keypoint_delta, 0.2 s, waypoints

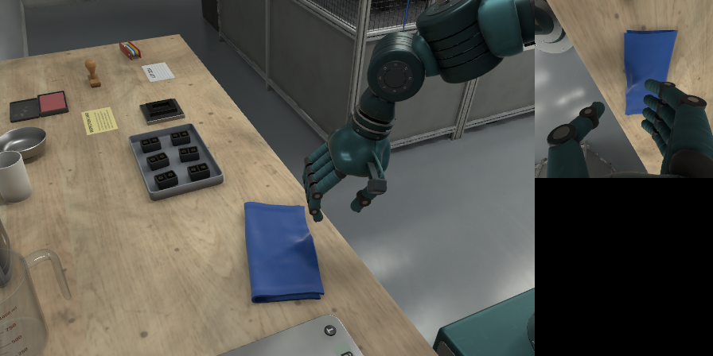R 114 503 605, -23 97 5, -97 -23 -9, 54, tips 0 -37 144, 35 35 147, 12 35 146, -12 35 147, -35 35 147. Camera 1531, 0 60 80, 100 0 0

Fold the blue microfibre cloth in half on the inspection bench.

R501499499496498501505500502t500500500i500500500m500500500r500500500l500500500
